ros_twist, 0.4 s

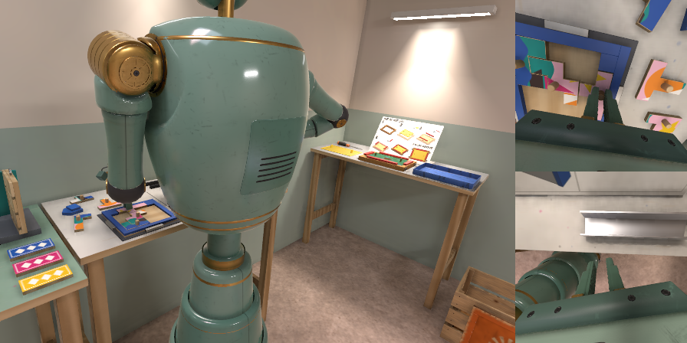R 215 -296 71, 25 7 -97, 26 -97 0, 20. L 412 103 30, 0 0 -100, 100 -3 0, 11. Base. Camera -574 494 516, 65 -69 -32, -71 -70 8

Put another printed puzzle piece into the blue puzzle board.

right_twist: {linear: {x: 0.000, y: 0.000, z: 0.000}, angular: {x: 0.00, y: 0.00, z: 0.00}}
right_gripper: {position: 0.020}
left_twist: {linear: {x: 0.000, y: 0.000, z: 0.000}, angular: {x: 0.00, y: 0.00, z: 0.00}}
left_gripper: {position: 0.023}
cmd_vel: {linear: {x: 0.000, y: 0.000}, angular: {z: 0.000}}
